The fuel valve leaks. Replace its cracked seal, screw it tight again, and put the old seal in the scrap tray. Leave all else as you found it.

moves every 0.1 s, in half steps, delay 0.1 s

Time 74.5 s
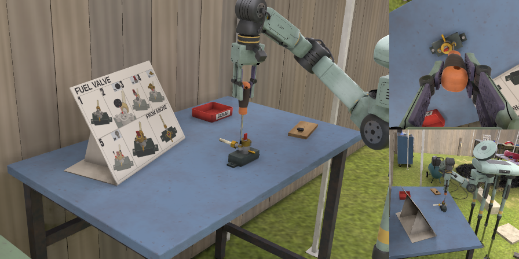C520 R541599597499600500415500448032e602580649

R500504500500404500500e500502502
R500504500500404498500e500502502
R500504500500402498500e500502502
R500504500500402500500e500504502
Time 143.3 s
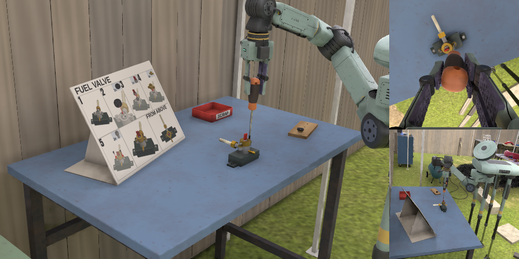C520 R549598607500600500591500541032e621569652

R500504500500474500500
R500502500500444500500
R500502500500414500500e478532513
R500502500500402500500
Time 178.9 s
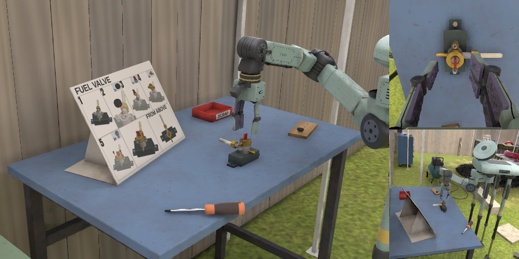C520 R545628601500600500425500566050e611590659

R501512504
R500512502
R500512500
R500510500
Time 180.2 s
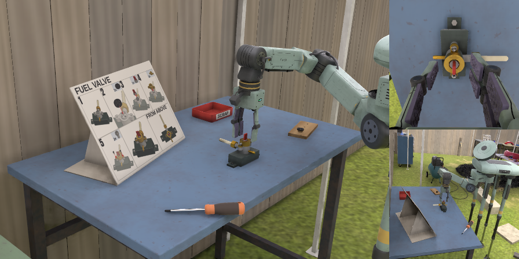C520 R545634602500600500425500566050e612590660

R500514500
R500512500500500500496
R498510500
R498508500
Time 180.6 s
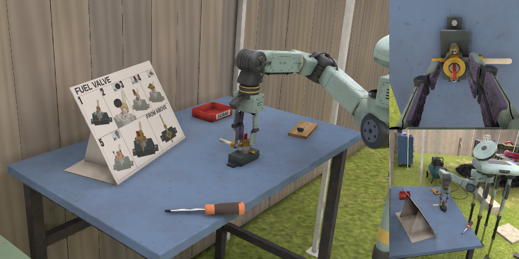C520 R545637602500600500425500566044e612592660

R500504500
hold
R500500500
R500500500500500500460
R500500500500500500460
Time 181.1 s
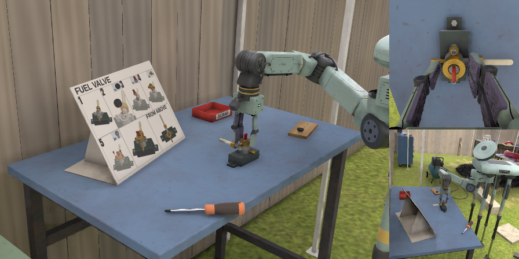C520 R545638602500600500425500566044e612592660

R500500500500500500460
R500500500500500500461
hold
hold
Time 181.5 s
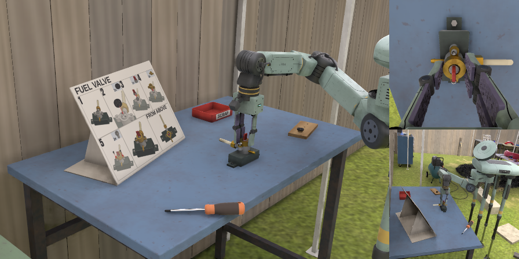C520 R545638602500600500425500566033e612592660

hold
hold
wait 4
R500498500
hold
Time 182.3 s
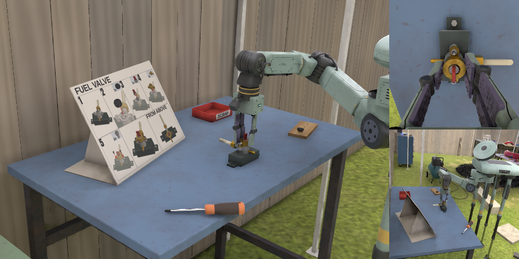C520 R545638602500600500425500566032e612592660

R500498500
R500498500
R500496500
R500496500
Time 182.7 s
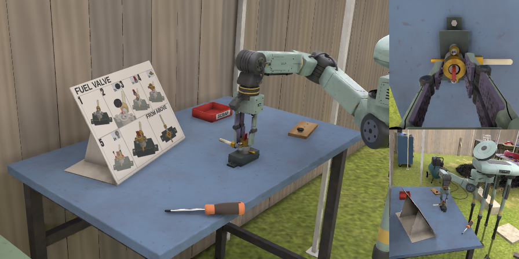C520 R545638602500600500425500566032e612592660

R500496500
hold
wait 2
R500498500
R500496500
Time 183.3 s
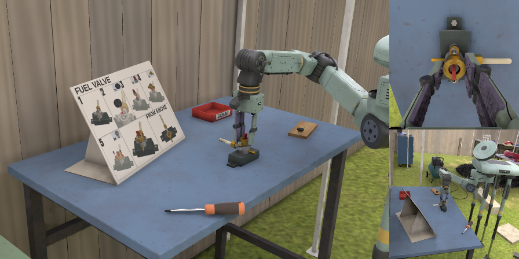C520 R545637602500600500425500566032e612592660

R500494500
R500492500
R500492500
R500492500
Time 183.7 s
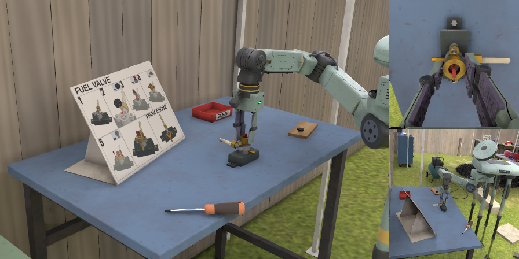C520 R545636602500600500425500566032e612591660

R500492500
R500490500
R500490500
R500490500
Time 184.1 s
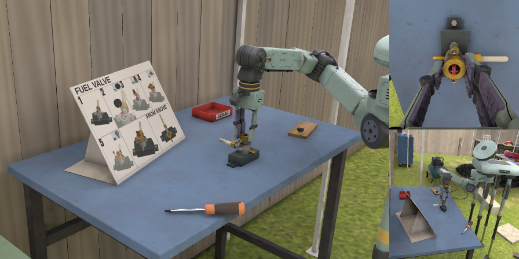C520 R545634602500600500425500566032e612590659

R500492500
R500492500
R500490500
R500488500
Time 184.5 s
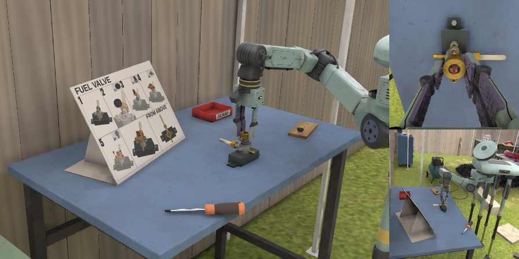C520 R545632602500600500425500566032e612589659

R500488500
R500488500
R500486500
R500488500
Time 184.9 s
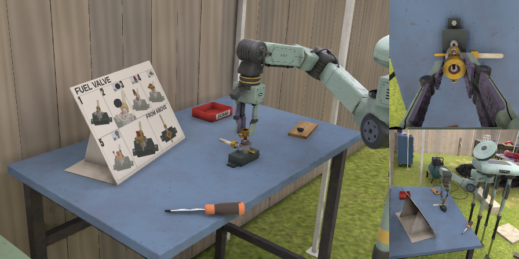C520 R545629602500600500425500566032e612588659

R502490498
R503494497
R505494495
R507494494
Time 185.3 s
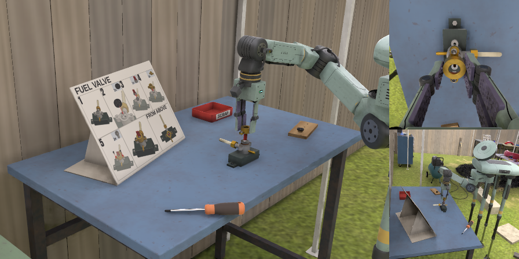C520 R545627602500600500425500566032e612587658

R511494494
R515496495
R521496491
R524496489
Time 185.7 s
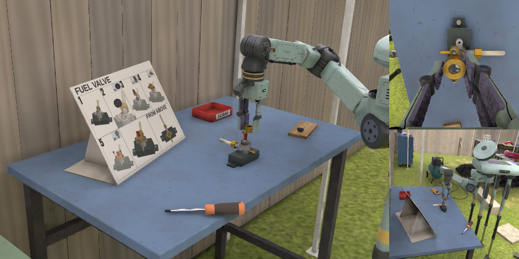C520 R548626600500600500425500566032e613586658

R528500488
R530504489
R534506487
R534510487
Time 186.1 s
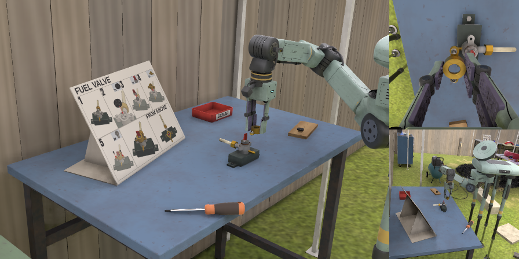C520 R554626598500600500425500566032e617586659

R536516486
R534522487
R532528487
R530532487
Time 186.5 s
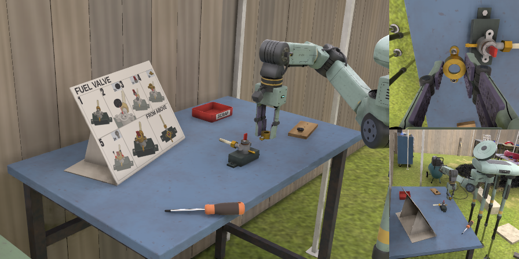C520 R561629595500600500425500566032e620586661

R527534490
R523538491
R519540494
R513540495
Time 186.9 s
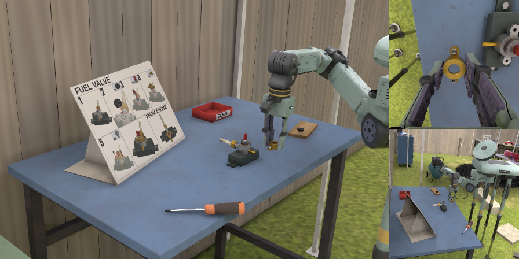C520 R567637592500600500425500566032e622589663

R509542496
R507540496
R504534499
R502528500
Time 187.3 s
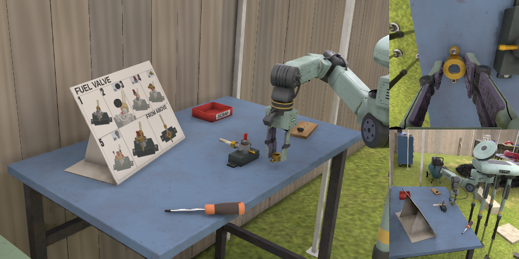C520 R570646591500600500425500566032e623593664

R500518500
R500508500
R500504500
R500504500
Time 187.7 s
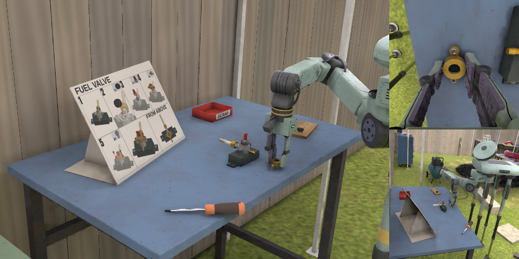C520 R570651591500600500425500566032e623594664

R500504500
hold
R500502500
R500504500
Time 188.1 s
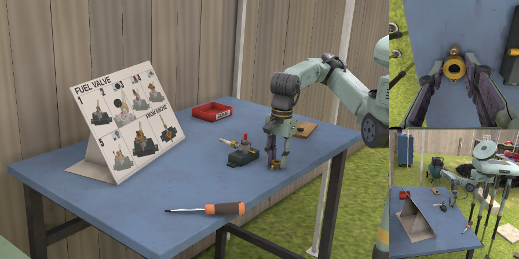C520 R570651591500600500425500566032e623595664

hold
R500502500
hold
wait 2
R502500500500500500515
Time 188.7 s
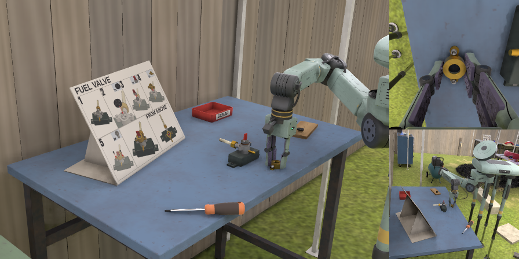C520 R570652591500600500425500566032e623595664

R502500500500500500514
R500500500
hold
R500498500
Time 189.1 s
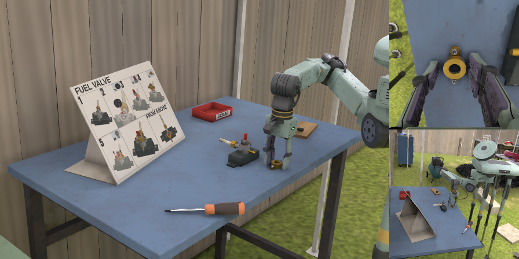C520 R570652591500600500425500566046e623595665

R500482500
R500464500
R498452500
R497446503
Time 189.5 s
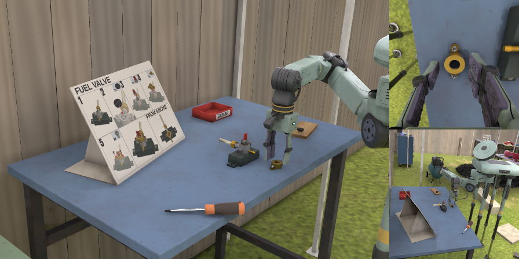C520 R570647591500600500425500566046e623593664

R495440503
R493442504
R485446505500500500500
R477450509500500500495
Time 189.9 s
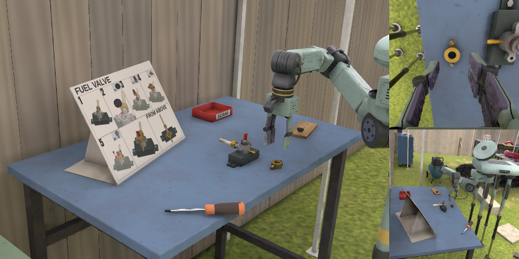C520 R568634592500600500425500566046e624588662

R472458512
R464464514500500500489
R459474517e478498492
R453484520500500500493
